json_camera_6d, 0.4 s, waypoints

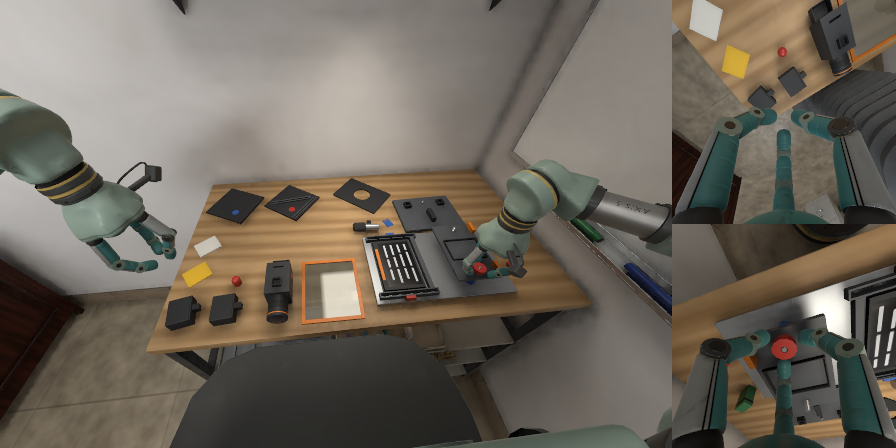R 348 103 587, 0 70 72, -74 -48 47, 38, tips 0 -27 147, 23 13 147, -23 13 147. L -321 55 441, 18 67 72, 98 -19 -6, 20, tips 0 18 147, 16 -9 147, -15 -9 147. Base. Head -6 46. Camera 1353, 0 -70 -72
{"right": {"position": [0.348, 0.103, 0.587], "rotation": [-0.669, 0.534, -0.517, -0.743, -0.480, 0.466], "gripper": 0.038, "thumb": [0.000, -0.027, 0.147], "index": [0.023, 0.013, 0.147], "middle": [-0.023, 0.013, 0.147]}, "left": {"position": [-0.321, 0.055, 0.441], "rotation": [-0.102, -0.718, 0.689, 0.979, -0.195, -0.058], "gripper": 0.020, "thumb": [0.000, 0.018, 0.147], "index": [0.016, -0.009, 0.147], "middle": [-0.015, -0.009, 0.147]}, "base": [0.000, 0.000, 0.000], "head": [-0.100, 0.799]}

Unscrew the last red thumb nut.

{"right": {"position": [0.347, 0.103, 0.587], "rotation": [-0.692, 0.519, -0.502, -0.722, -0.497, 0.481], "gripper": 0.035, "thumb": [0.000, -0.024, 0.147], "index": [0.022, 0.012, 0.146], "middle": [-0.021, 0.012, 0.147]}, "left": {"position": [-0.321, 0.055, 0.441], "rotation": [-0.102, -0.718, 0.689, 0.979, -0.194, -0.058], "gripper": 0.020, "thumb": [0.000, 0.018, 0.147], "index": [0.015, -0.009, 0.147], "middle": [-0.016, -0.009, 0.147]}, "base": [0.000, 0.000, 0.001], "head": [-0.100, 0.796]}
